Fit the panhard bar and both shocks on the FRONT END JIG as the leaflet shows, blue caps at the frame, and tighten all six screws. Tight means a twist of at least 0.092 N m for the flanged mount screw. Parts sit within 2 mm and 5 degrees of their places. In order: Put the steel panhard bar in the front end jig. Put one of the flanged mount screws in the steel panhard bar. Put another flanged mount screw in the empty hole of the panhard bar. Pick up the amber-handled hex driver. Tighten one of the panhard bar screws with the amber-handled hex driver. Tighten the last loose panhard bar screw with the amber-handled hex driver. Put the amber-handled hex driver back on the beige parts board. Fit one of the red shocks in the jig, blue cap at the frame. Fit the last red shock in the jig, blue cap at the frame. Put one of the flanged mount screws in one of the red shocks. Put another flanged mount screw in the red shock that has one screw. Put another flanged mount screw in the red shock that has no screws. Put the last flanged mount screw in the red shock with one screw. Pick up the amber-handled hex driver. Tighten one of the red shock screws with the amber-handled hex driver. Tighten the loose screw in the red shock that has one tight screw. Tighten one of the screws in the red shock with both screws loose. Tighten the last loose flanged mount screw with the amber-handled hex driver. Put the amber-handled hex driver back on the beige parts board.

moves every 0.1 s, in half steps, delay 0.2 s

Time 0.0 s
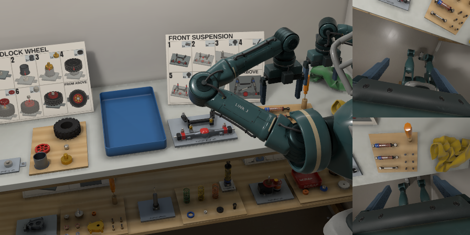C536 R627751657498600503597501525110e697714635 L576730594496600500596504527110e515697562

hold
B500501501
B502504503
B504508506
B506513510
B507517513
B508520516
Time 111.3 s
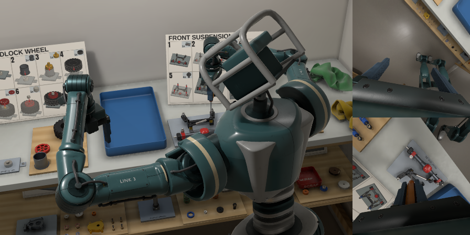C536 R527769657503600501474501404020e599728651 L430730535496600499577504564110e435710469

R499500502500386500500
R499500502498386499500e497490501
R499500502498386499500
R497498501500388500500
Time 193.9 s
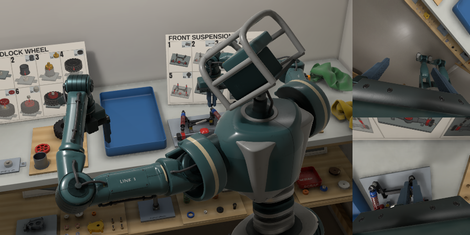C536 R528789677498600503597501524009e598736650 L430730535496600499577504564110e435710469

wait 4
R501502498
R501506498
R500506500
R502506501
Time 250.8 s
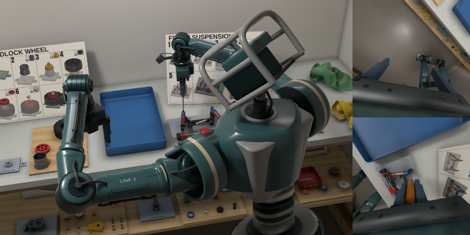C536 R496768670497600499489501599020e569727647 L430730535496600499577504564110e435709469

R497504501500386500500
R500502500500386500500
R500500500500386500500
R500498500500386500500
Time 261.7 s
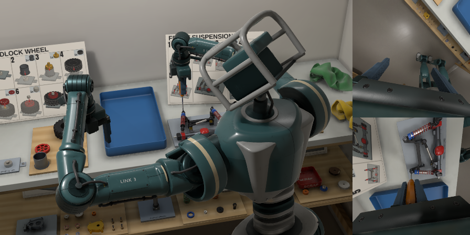C536 R500768669503600502523501403020e569723647 L430730534496600499577504564110e435709469

R503508499497616501500
R502508501497616501500
R500506500498616499500
R501506498500616500500
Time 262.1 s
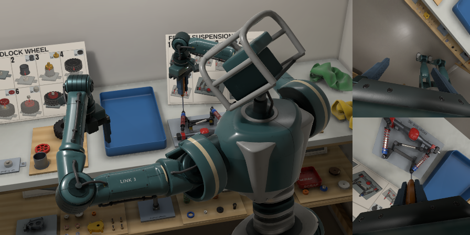C536 R499768668503600499433501426020e569724647 L430730534496600499577504564110e435709469

R499506497500616500500
R498506499500616500500
R498506499498614499500
R500506500499614502500
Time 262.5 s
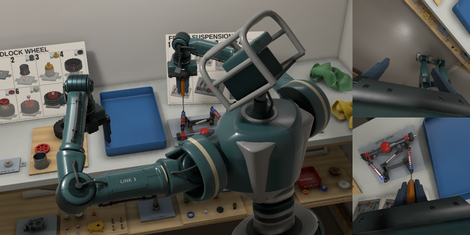C536 R497768668501600498400501503020e569725647 L430730534496600499577504564110e435709469

R500506500500616500500
R500502500498616499500
R500502500498616499500
R500502500500606500500
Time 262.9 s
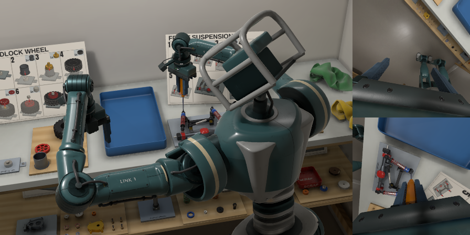C536 R496769669498600498438501578020e569726647 L430730535496600499577504564110e435709469

R501496498500566500500
R501492498500514500500
R503490499498456499500
R503492499498410499500
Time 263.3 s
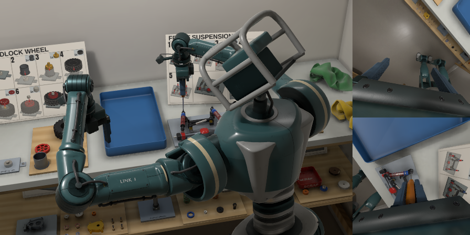C536 R496769670497600499494500600020e569727647 L430730535496600499577504564110e435709469

R500496500500390500500
R499500502500386500500
R499500502500386500500
R499500502500386500500
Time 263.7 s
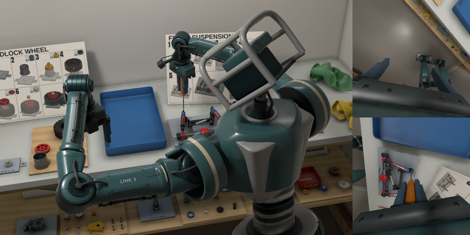C536 R496768669499600497434501575020e569725647 L430730535496600499577504564110e435709469

R500500500500386500500
R500500500500386500500
R500498500500386500500
R500498500499386502500
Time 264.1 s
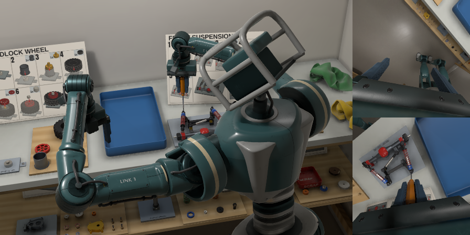C536 R497768668502600497400502498020e569724647 L430730535496600499577504564110e435709469

R500500500499386502500
R499502502500386500500
R499500502500386500500
R500500500500386500500
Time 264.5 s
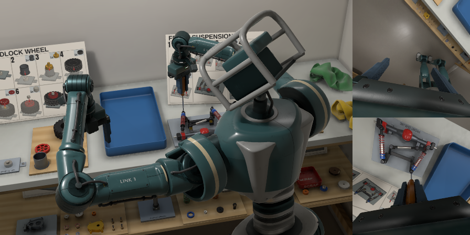C536 R499768668503600499437501422020e569724647 L430730535496600499577504564110e435709469

R500500500500386500500
R500500500500386500500
R498498499500386500500
R498498499500386500500
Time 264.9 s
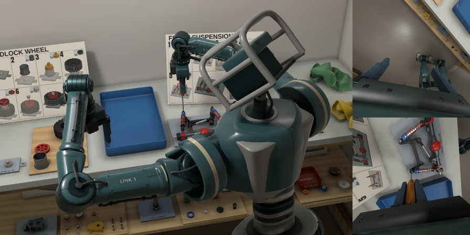C536 R500768669503600501518501402020e569723647 L430730535496600499577504564110e435709469

R498500499500386500500
R500500500500386500500
R500500500500388500500
R500500500498386499500
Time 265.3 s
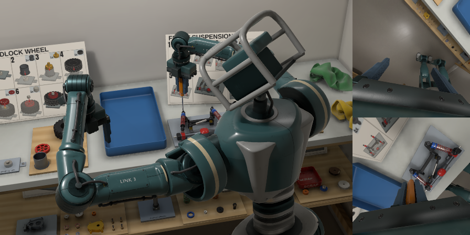C536 R500768670501600503586501450020e569722647 L430730535496600499577504564110e435709469

R501500498498386499500
R499500497500386500500
R501500498500386500500
R501500498500394500500
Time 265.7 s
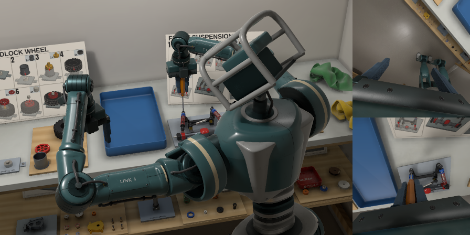C536 R498768671498600502594501533020e569722647 L430730535496600499577504564110e435709469

R500500500500434500500
hold
hold
R500500500500500500500
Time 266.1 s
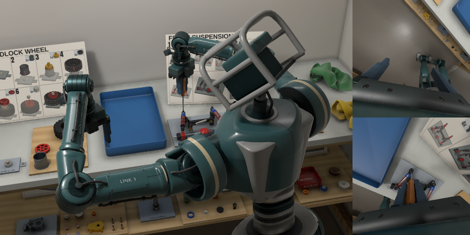C536 R497768671497600501558501582020e569721647 L430730535496600499577504564110e435709469

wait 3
R502506501
R502512501500508500500
R500508500500548500500
R500502500498590499500
R500502500498608499500
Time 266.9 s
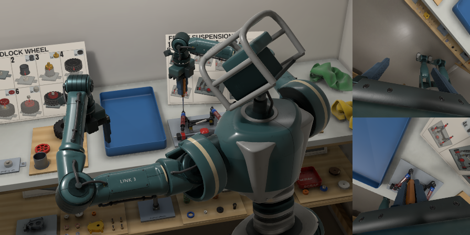C536 R497769671497600501560501580020e569722647 L430730535496600499577504564110e435709469

R500502500500614500500
R500502500500614500500
R500502500500614500500
R500502500500614500500
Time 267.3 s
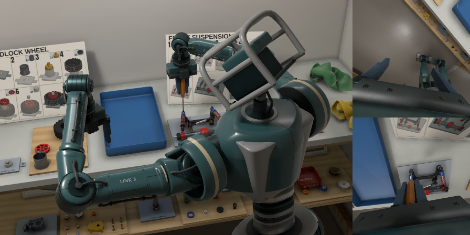C536 R499769671499600503598501517020e569722647 L430730535496600499577504564110e435709469

R500502500500614500500
R500502500500614500500
R500502500500614500500
R499502502500614500500
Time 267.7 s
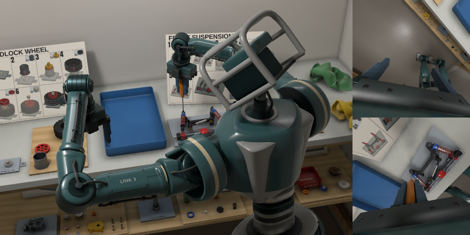C536 R500769670502600503577501436020e569723647 L430730535496600499577504564110e435709469

R499502502500614500500
R500502500502614501500
R500502500502614501500
R499502502500612500500e498512499 Le499500502
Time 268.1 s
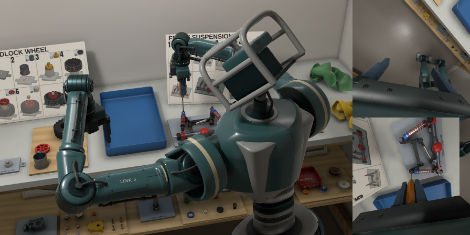C536 R500769669503600500502500400020e569723647 L430730534496600499577504564110e435709469

R499502502500614500500
R500502500501614498500
R500502500502614501500
R500502500500612500500
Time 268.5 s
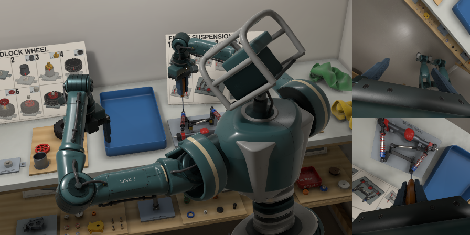C536 R498769668503600498425501434020e569725647 L430730535496600499577504564110e435709469

R499502502500614500500
R500502500501614498500
R498502499501614498500
R500502500500616500500
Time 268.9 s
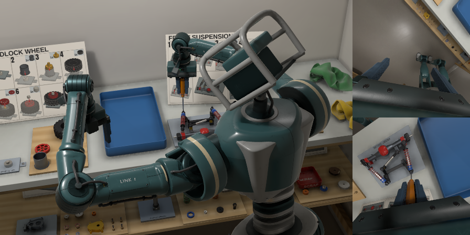C536 R497769668501600497401501514020e569726647 L430730535496600499577504564110e435710469

R500504500500614500500
R500504500500614500500
R500502500500606500500
R498496499500566500500
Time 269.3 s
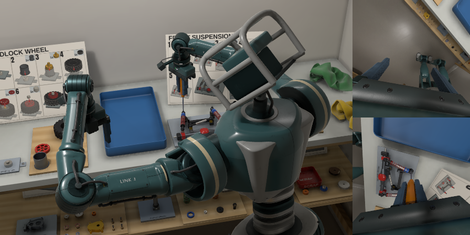C536 R496769669498600498446501584020e568727647 L430730534496600499577504564110e435710469

R498492499500516500500
R498490499499456502500
R501490498499408502500
R503496499500388500500
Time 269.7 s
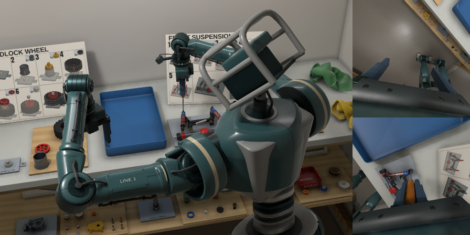C536 R496769670498600499494501600020e568727647 L430730535496600499577504564110e435710469

R502500501500386500500
R501500503500386500500
R501500503500388500500
R500500500500388500500
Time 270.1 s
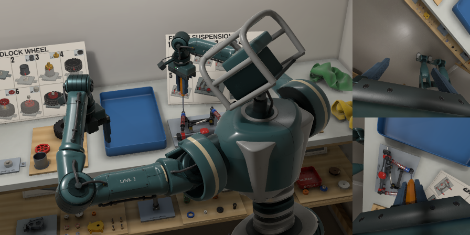C536 R496768669499600497425501566020e568726647 L430730535496600499577504564110e435710469

R500500500500386500500
R500498500500386500500
R500498500500386500500
R500500500500386500500
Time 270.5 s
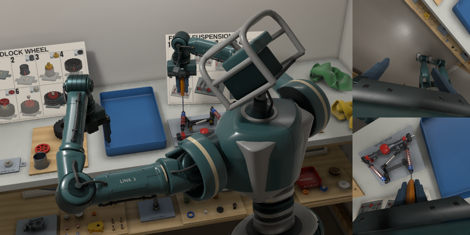C536 R497768668502600497401501487020e569725647 L430730535496600499577504564110e435710469

R500500500500386500500
R500500500499386502500
R500500500499386502500
R499500502500386500500
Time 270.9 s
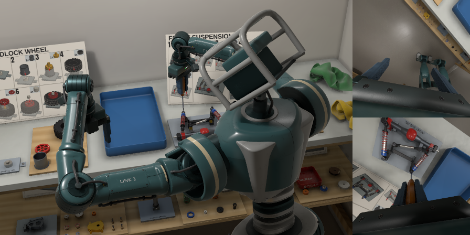C536 R499768668503600499446501416020e569724647 L430730535496600499577504564110e435710469

R500500500500386500500
R500500500500386500500
R500500500500386500500
R500498500500386500500
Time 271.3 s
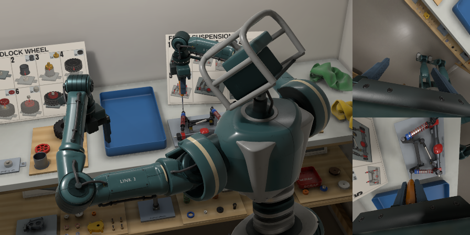C536 R500768669503600502528501404020e569723647 L430730535496600499577504564110e435710469

R500498500500386500500
R500500500500386500500
R498502499500386500500
R500500500500386500500
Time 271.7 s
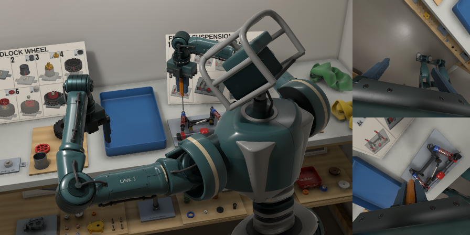C536 R500768671500600503592501460020e569722647 L430730535496600499577504564110e435710469

R500500500500386500500
R500500500500386500500
R500500500500396500500
R500500500500434500500
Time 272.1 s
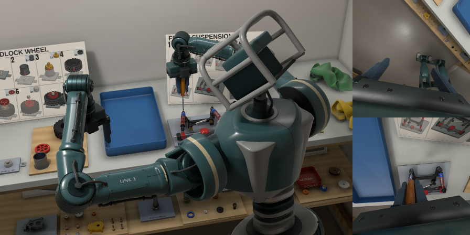C536 R498768672498600502590501544020e569722647 L430730535496600499577504564110e435710469

R500500500500476500500
hold
hold
hold
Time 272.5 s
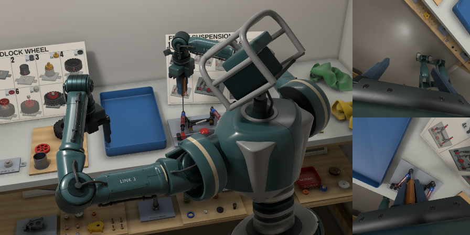C536 R497768671497600501558501582020e569722647 L430730535496600499577504564110e435710469

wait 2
R500506500
R500512500500508500500
R500508500500548500500
R500502500500590500500
R500502500500608500500
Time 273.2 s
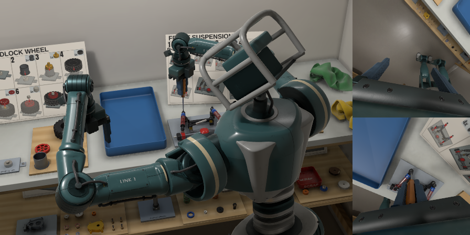C536 R497769671497600501559501581020e569722647 L430730535496600499577504564110e435710469

R500502500500614500500
R500502500500614500500
R500502500500614500500
R500502500500614500500
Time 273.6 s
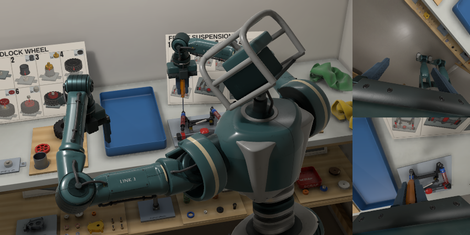C536 R499769671499600503600501507020e569723647 L430730535496600499577504564110e435710469

R500502500500614500500
R500502500500614500500
R499502502500614500500
R499502502500616500500
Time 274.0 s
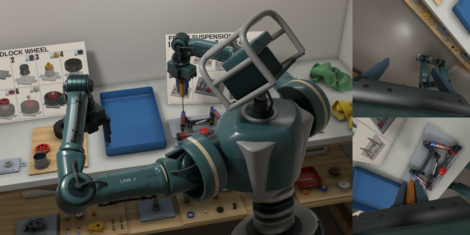C536 R500769670502600503577501436020e569723647 L430730535496600499577504564110e435710469

R498502499502614501500
R500500500502614501500
R500500500502614501500
R500500500500614500500
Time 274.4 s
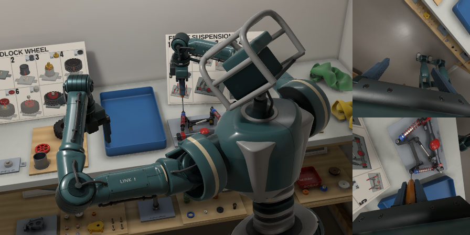C536 R500769668504600501491501400020e569724647 L430730535496600499577504564110e435710469

R500500500500614500500
R500500500500614500500
R500500500502614501500e500512500
R500502500500614500500
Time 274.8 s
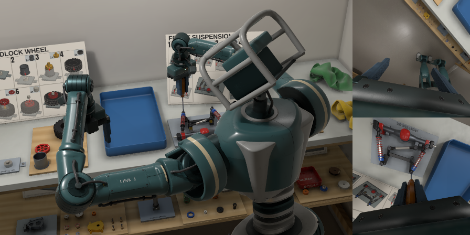C536 R498769667503600498418501442020e569724647 L430730535496600499577504564110e435710469

R500502500500614500500
R500500500500614500500
R500500500500614500500
R500500500500614500500
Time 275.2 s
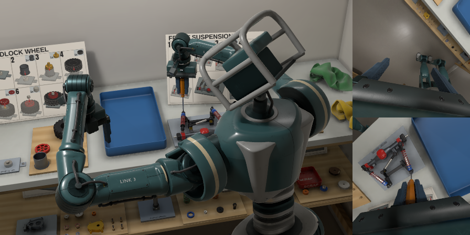C536 R497769668500600497401501515020e569726647 L430730535496600499577504564110e435710469

R500500500500614500500
R500500500500614500500
R500498500500606500500
R500494500500566500500
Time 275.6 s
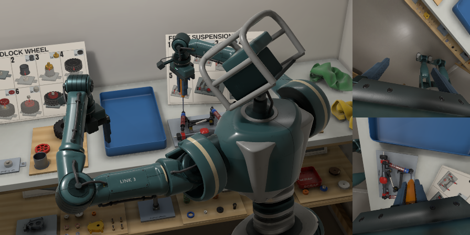C536 R496769670498600498456501590020e569727647 L430730535496600499577504564110e435710469

R501488498498516499500
R501488498500456500500
R501490498500408500500
R502500501500390500500
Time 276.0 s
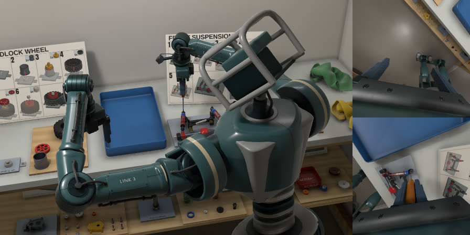C536 R496768670497600498488501599020e568728647 L430730535496600499577504564110e435710469

R499502502500388500500
R500500500500388500500
R500500500500386500500
R502500501500386500500
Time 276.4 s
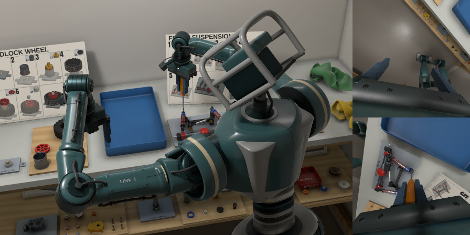C536 R496768669499600497419501559020e569726647 L430730535496600499577504564110e435710469

R500500500500386500500
R500500500500386500500
R500500500500386500500
R500500500500386500500
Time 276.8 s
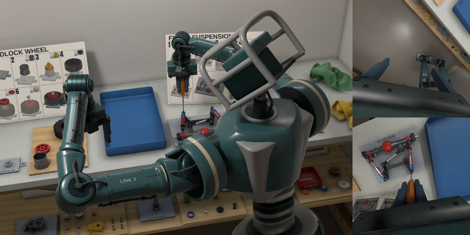C536 R497768668502600497401501488020e569725647 L430730535496600499577504564110e435710469

R500500500500386500500
R500500500499386502500
R499500502499386502500
R499500502500386500500
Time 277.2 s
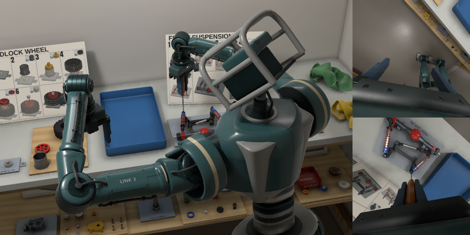C536 R499768668504600499445501417020e569724647 L430730535496600499577504564110e435710469

R498500499500386500500
R498500499500386500500
R500498500500386500500
R500498500500386500500
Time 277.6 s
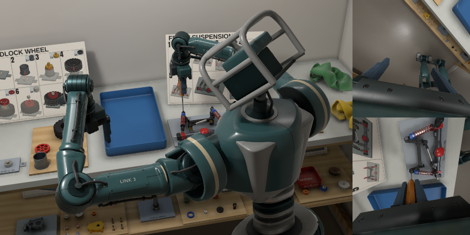C536 R500768669502600502538501407020e569723647 L430730535496600499577504564110e435710469

R500500500500386500500
R500500500500386500500
R500500500500386500500
R500500500500386500500
